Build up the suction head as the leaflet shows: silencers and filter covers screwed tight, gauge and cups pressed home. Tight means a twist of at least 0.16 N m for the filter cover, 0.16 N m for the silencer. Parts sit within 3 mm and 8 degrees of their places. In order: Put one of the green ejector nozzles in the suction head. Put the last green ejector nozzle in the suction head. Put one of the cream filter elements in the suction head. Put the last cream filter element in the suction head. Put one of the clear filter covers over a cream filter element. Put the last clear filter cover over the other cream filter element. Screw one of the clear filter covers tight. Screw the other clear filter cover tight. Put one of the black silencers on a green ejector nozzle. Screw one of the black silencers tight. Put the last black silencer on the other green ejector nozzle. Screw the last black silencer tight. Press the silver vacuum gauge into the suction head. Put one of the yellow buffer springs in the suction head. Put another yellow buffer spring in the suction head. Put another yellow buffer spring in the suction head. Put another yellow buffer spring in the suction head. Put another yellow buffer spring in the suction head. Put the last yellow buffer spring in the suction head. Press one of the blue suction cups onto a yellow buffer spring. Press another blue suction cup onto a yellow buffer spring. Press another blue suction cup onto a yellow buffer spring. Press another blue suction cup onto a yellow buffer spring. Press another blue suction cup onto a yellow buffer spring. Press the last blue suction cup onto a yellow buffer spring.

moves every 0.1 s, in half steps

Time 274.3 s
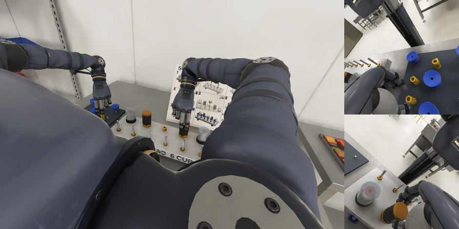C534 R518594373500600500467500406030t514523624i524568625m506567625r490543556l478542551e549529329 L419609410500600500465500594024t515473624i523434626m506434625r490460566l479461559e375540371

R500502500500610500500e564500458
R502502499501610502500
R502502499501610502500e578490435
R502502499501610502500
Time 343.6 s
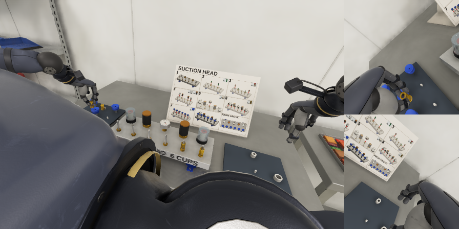C534 R593572340500600500533500594052t515513624i524580626m506580626r490540566l479539560e588535237 L415594402500600501461500408008t516464624i524441626m506442626r490457556l478458551e334535339

L595482450498486501500e547484560
L595480448497486499500
L595476450500486500500
L597476450500486500500
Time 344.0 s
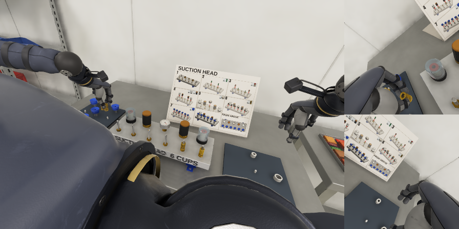C534 R593572340500600500533500594052t515513624i524580626m506580626r490540566l479539560e589536237 L436589391500600501471500404008t516464624i524441626m506442626r490457556l478458551e346531353

L597482448498488501500
L597484450498488501500
L598486451500486500500e617476561
L600486451500486500500
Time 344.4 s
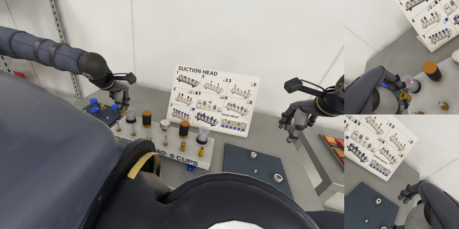C534 R593572340500600500533500594052t515513624i524580626m506580626r490540566l479539560e588536237 L457586380500600500481500402008t516464624i524441626m506442626r490457556l478458551e369527368

L602486450500486500500
L599490449500486500500
L599490449500486500500e633492516
L599494449499488498500e633490501
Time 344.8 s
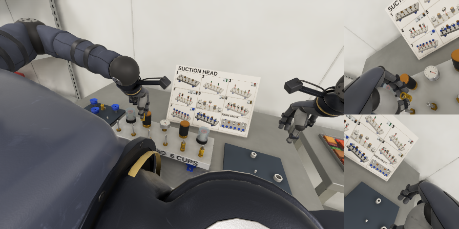C534 R593572340500600500533500594052t515513624i524580626m506580626r490540566l479539560e588535237 L479584369500600500492500400008t516464624i524441626m506442626r490457556l478458551e399525374

L597496450500488500500
L591502451500488500500
L584506454499488498500e606494476
L555516469e572482477
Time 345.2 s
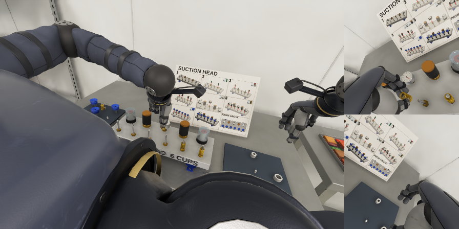C534 R593572340500600500533500594052t515513624i524580626m506580626r490540566l479539560e588535237 L498584358500600500500500400008t516464624i524441626m506442626r490457556l478458551e425525371

L525522486500498500500e537490486
L505518496
L498510501
L497508503
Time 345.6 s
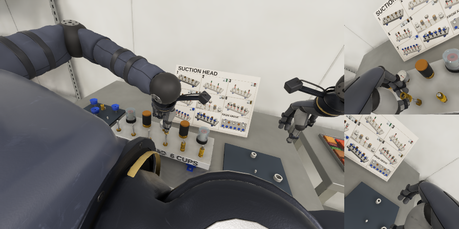C534 R592572340500600500533500594052t515513624i524580626m506580626r490540566l479539560e588535237 L499588357500600500501500400008t516464624i524441626m506442626r490457556l478458551e430524369

hold
L500502500
hold
hold
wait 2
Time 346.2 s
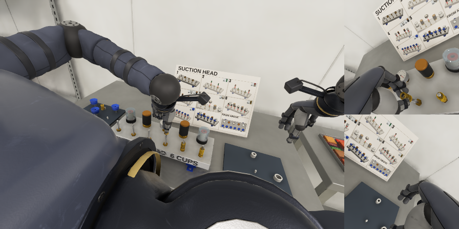C534 R593572340500600500533500594052t515513624i524580626m506580626r490540566l479539560e588535237 L499589358500600500501500400008t516464624i524441626m506442626r490457556l478458551e429524369

L499500498506498498500
L499502496508498498500
L499504496506500498500
L499506498
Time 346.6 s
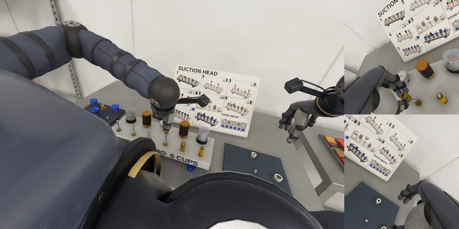C534 R593572340500600500533500594052t515513624i524580626m506580626r490540566l479539560e588535237 L499589357501600504501504400008t516464624i524441626m506442626r490457556l478458551e430524369

L498506501
L499506503
L500508500
L500510500t500491497m499506497
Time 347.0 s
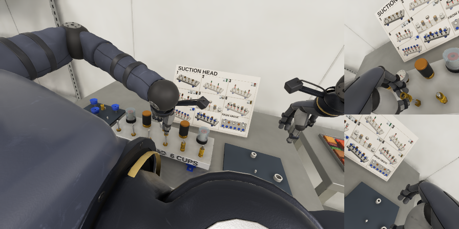C534 R593572340500600500533500594052t515513624i524580626m506580626r490540566l479539560e588535237 L499591357501600504501504400008t516464624i524441626m506442626r490457556l478458551e431525369

hold
hold
hold
hold
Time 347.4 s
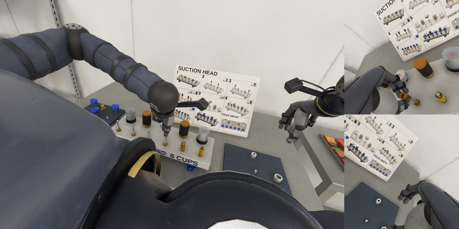C534 R593572340500600500533500594052t515513624i524580626m506580626r490540566l479539560e588535237 L499591357501600504501504400007t515465624i524442626m506442625r490457556l478458551e431526369

L500510500
L500520500
L499534498
L497542499
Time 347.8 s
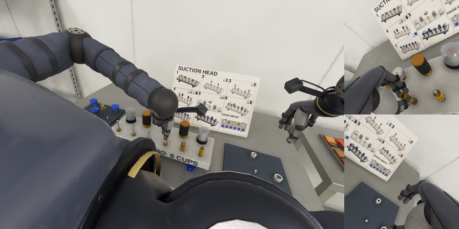C534 R593572340500600500533500594052t515513624i524580626m506580626r490540566l479539560e588535237 L499595357501600504501504400007t515465624i524442626m506442625r490457556l478458551e431528369

L497538499
L498526501t500493498i499504498m500504498
L498512501t500498499i500501499m500501499
Lt500501500i500499500m500499500
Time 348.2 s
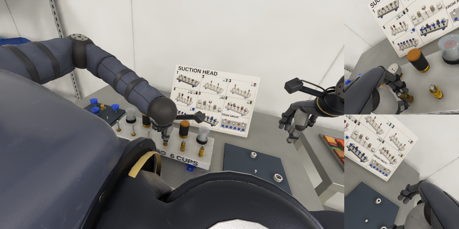C534 R593572340500600500533500594052t515513624i524580626m506580626r490540566l479539560e588535237 L499601357501600504501504400009t515465624i524441625m506442625r490457556l478458551e432532369

Lt500502500i500498500m500498500
Lt500503500i500497500m500497500
L498500501t500504500i500496500m500496500
Lt500506500i500493500m500494500r500502504l501502502
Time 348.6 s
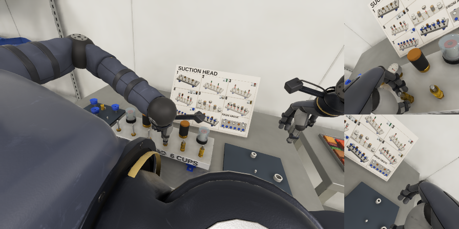C534 R593572340500600500533500594052t515513624i524580626m506580626r490540566l479539560e588535237 L499601357501600504501504400017t515469624i524437625m506438625r490457556l478458551e432532369

Lt500504500i499495500l500501503
Lm501497500r500502507l500502506
Lr500500504
Lr500500502l500500503
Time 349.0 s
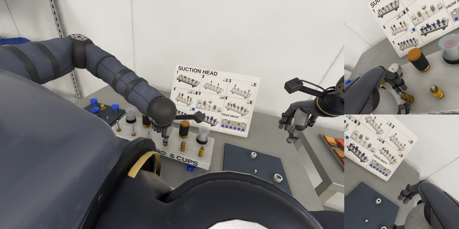C534 R593572340500600500533500594052t515513624i524580626m506580626r490540566l479539560e588535237 L499601357501600504501504400023t515472624i523433625m506434625r490459563l478461557e432532369

Li500501500r500500502l501500502
L502496499e507490496
L501480497
L500462500r500500502l500500501
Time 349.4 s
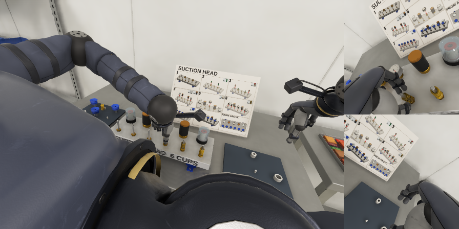C534 R593572340500600500533500594052t515513624i524580626m506580626r490540566l479539560e588536237 L499600357501600504501504400023t515472624i523434625m507434625r490459564l479461559e432530369

L493446504
L482438514501502502500r500501501
L457444535501508502500
L434458555498512501500e403464519
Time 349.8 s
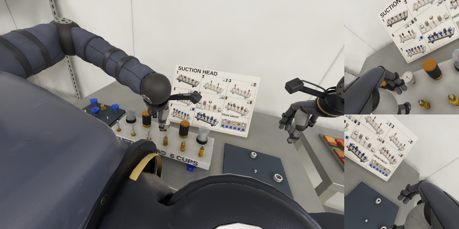C534 R593572340500600500533500594052t515513624i524580626m506580626r490540566l479539560e588536237 L493587362501600504497504400023t515472624i523434625m507434625r490460566l479461559e424523370

L420476566498516501500
L415488568498518501500
L413494570500520500500
L415498570500520500500e369502492
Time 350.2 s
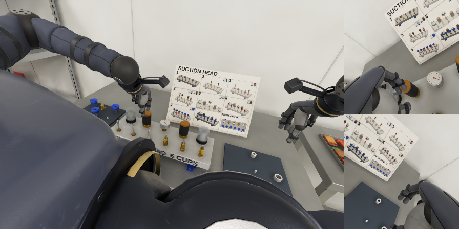C534 R593572340500600500533500594052t515513624i524580626m506580626r490540566l479539560e588535237 L477584376501600503485503401023t515472624i523434625m507434625r490460566l479461559e397521373

L416504571498518501500e374506482
L414508572498518501500e378512472
L414512572500518500500e390520466
L417512569500518500500e402520463
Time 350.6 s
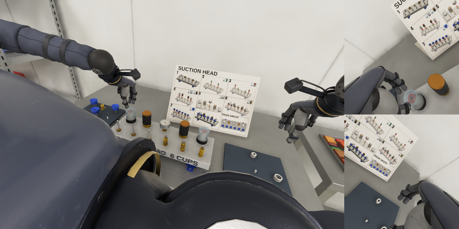C534 R593572340500600500533500594052t515513624i524580626m506580626r490540566l479539560e588535237 L456586393501600502470502405023t515472624i523434625m507434625r490460566l479461559e371523368

L418516566500518500500e416518460
L417516567500518500500e423516458
L419518568500520500500
L421520568500520500500
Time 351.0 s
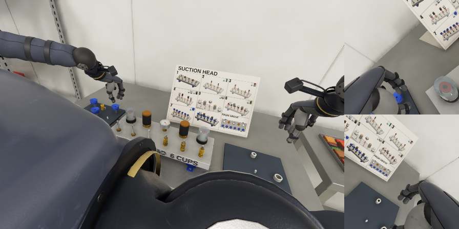C534 R593572340500600500533500594052t515513624i524580626m506580626r490540566l479539560e588535237 L439590408501600501457502410023t515472624i523434625m507434625r490460566l479461560e354527359

L421524568499518503500
L420528570499518503500
L422532571500520500500
L424536569500520500500e489512491
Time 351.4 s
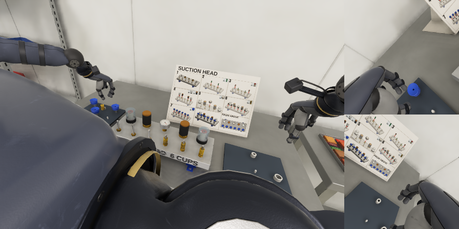C534 R593572340500600500533500594052t515513624i524580626m506580626r490540566l479539560e588535237 L424595421500600500446500416023t515472624i523434625m507434625r490460566l479461560e347531354

L425544562500518500500e497514499
L435550553503516501500
L460552532503510501500
L485542511
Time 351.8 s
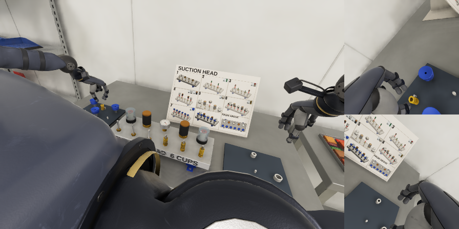C534 R592572340500600500533500594052t515513624i524580626m506580626r490540566l479539560e588535237 L410607433500600500437500423023t515472624i523434625m507434625r490460566l479461560e347535354

L498526501
hold
hold
hold
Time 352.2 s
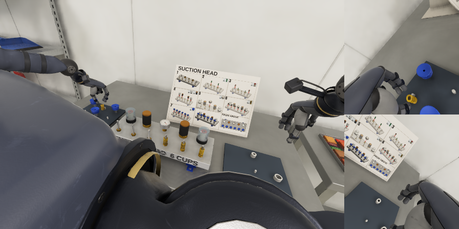C534 R593572340500600500533500594052t515513624i524580626m506580626r490540566l479539560e588535237 L410609433500600500437500423023t515472624i523434625m507434625r490460566l479461560e347536355

L501512502
L503526501
L503534501
L500532500
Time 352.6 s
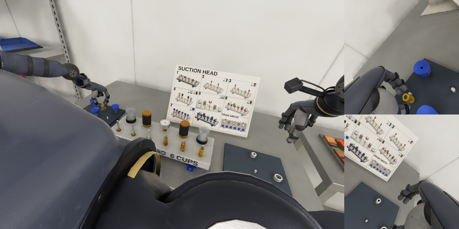C534 R593572340500600500533500594052t515513624i524580626m506580626r490540566l479539560e588535237 L411615433500600500437500423023t515472624i523434625m507434625r490460566l479461560e349538356

L500518500
hold
hold
Lt500496500i500504500m500504500
L500500500t500495500i500505500
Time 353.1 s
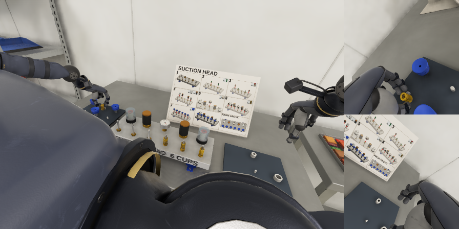C534 R593572340500600500533500594052t515513624i524580626m506580626r490540566l479539560e588535237 L411616433500600500437500423019t515471624i523436625m507436625r490460566l479461560e349539356

Lt500495500i500505500m500505500
Lt500495500i500505500m500505500
Lt500496500i500505500m500505500
Lt499500500i500501500m500505500
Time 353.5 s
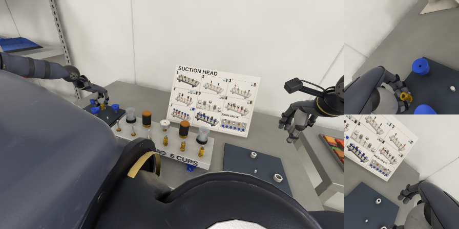C534 R593572340500600500533500594052t515513624i524580626m506580626r490540566l479539560e588535237 L411616433500600501437500423011t515467625i524441626m507441626r490460566l479461560e349539356

Lt500497499i500502499m500501499
Lt501491497i499504498m500502498r500499499l500500499
L500498500r500500497l501500497
L500488500
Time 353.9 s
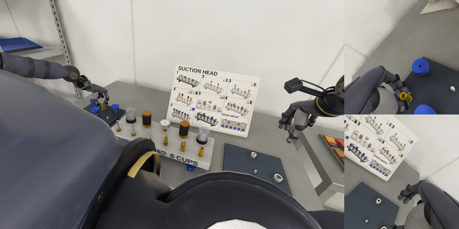C534 R593572340500600500533500594052t515513624i524580626m506580626r490540566l479539560e588535237 L411616433500600500437500423010t515466624i524441625m507441625r490460564l479461558e349539356

L500474500r500500497l501500497
Re499500498 L501458497m499503499r500500497l500500498e494480496
L501450497l500500498e494476496
L500456500498500501500i499505499r499500497l500500498
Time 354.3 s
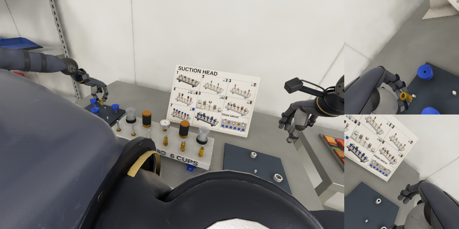C534 R593572340500600500533500594052t515513624i524580626m506580626r490540566l479539560e588535237 L411607433500600501437500422009t515465624i524441625m506442625r491460560l479461555e348536355

L500470500l500499498
L500484500t501492498r500499498l500499498
Li499506498r500499498l500499498
hold
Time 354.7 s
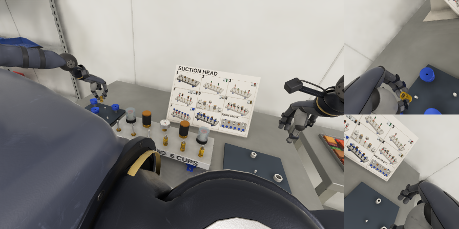C534 R593572340500600500533500594052t515513624i524580626m506580626r490540566l479539560e588535237 L411604433500600500437500423009t515465624i524441626m506442625r490459558l478459552e347534355

Lr500499498l500499499
L501498497m500503499l500499499
L508488493500502500500r500499499
L518476486500504500500
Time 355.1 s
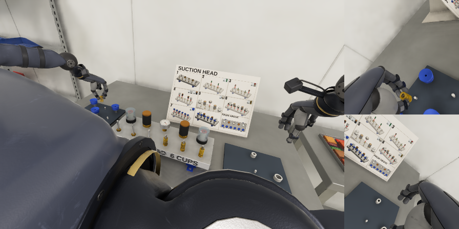C534 R593572340500600500533500594052t515513624i524580626m506580626r490540566l479539560e588535237 L412602432500600500436500423009t515465624i524441626m506442625r490458556l478458551e347534354

L538466467500514500500r499498499
L554460447500526500500
L566458437500530500500
L569460434500530500500e503486501
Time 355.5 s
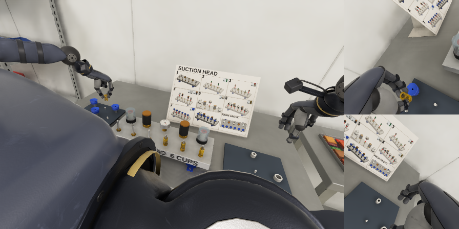C534 R593572340500600500533500594052t515513624i524580626m506580626r490540566l479539560e588535237 L424594420500600500423500436009t515465624i524441626m506442625r490457556l478458551e346532354

L570464431500532500500t502491497i499506498e508484506
L572470430497532499500e514486510
L572472430497530499500e517488513
L571474433500530500500e522484516
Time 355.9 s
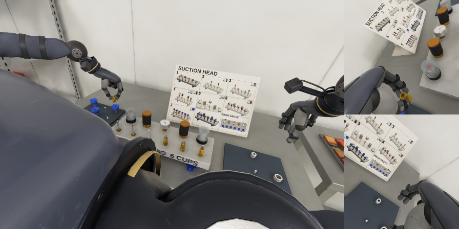C534 R593572340500600500533500594052t515513624i524580626m506580626r490540566l479539560e588535237 L439587405500600500410500455008t515465624i524441626m506442625r490457556l478458551e349529355

L572474430500532500500t502493498
L571476428500532500500t502494498i499505498m500502499r500500501
L571478428497530499500
L571482428497530499500t502494499l501500501
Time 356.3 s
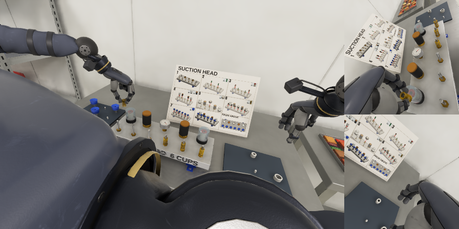C534 R593572340500600500533500594052t515513624i524580626m506580626r490540566l479539560e588535237 L453583392500600500403500475009t515465624i524441625m506442625r490457556l478458551e355526360

L574486430500532500500m500501500e549486528
L576490431500532500500e556486530
L579494432499530498500e562490530
L577500433499530498500e566492529
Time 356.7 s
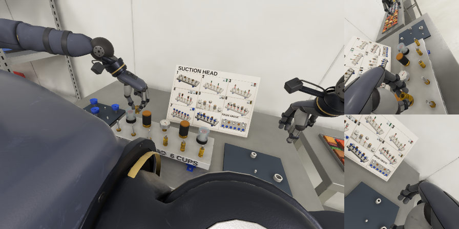C534 R593572340500600500533500594052t515513624i524580626m506580626r490540566l479539560e588535237 L472580374500600500400500501008t515465624i524442625m506442625r490457557l478458552e367523366

L569512435500528500500
L559524441500526500500
L536532463
L516532484499504498500
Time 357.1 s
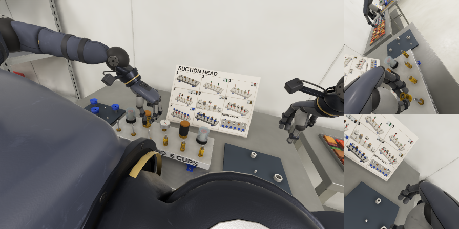C534 R593572340500600500533500594052t515513624i524580626m506580626r490540566l479539560e588535237 L482586364500600501401499516008t515465624i524442625m506442625r490457557l478458552e380524371

L503524495
L499514498
L500506500
hold
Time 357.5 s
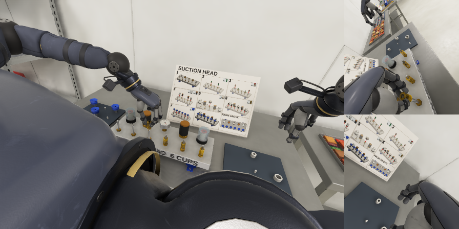C534 R593572340500600500533500594052t515513624i524580626m506580626r490540566l479539560e588535237 L483588364500600500401500516008t515465624i524442625m506442625r490457557l478458552e381526372

L500502500
hold
hold
hold
L497500499501500497500t501494498m501503499r500501501
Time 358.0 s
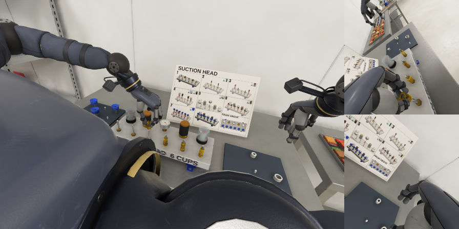C534 R593572340500600500533500594052t515513624i524580626m506580626r490540566l479539560e588535237 L483589364500600500401500516008t515465624i524442625m506442625r490457557l478458552e381527372

L497502497505500496500
L497506499
L497506499
L500506500
